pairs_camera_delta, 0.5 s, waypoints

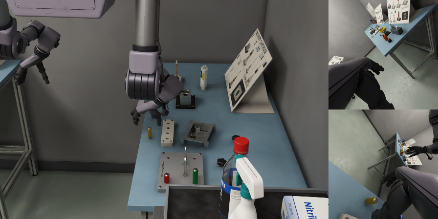R -62 50 1602, 9 65 76, -97 -11 20, 74, tips 15 5 124, 25 94 125, 5 95 125, -15 94 122, -37 91 108. L -567 -124 1785, 2 92 39, 99 3 -13, 96, tips 15 12 123, 26 -105 124, 5 -106 125, -16 -106 122, -40 -102 103. Base. Camera 898, 0 -88 -48

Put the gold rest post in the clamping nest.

R: position x=+0 y=+8 z=+3 rotation rx=+0.5 ry=+0.4 rz=+0.1 grip=-22 thumb thumb_x=+0 thumb_y=+14 thumb_z=+0 index index_x=-2 index_y=-11 index_z=+0 middle middle_x=+0 middle_y=-11 middle_z=-1 ring ring_x=+1 ring_y=-13 ring_z=+0 little little_x=+3 little_y=-11 little_z=+1 | L: position x=+0 y=+0 z=+0 rotation rx=+0.7 ry=-0.6 rz=+0.0 | base forward=+0 left=+0 turn_left=+0.0
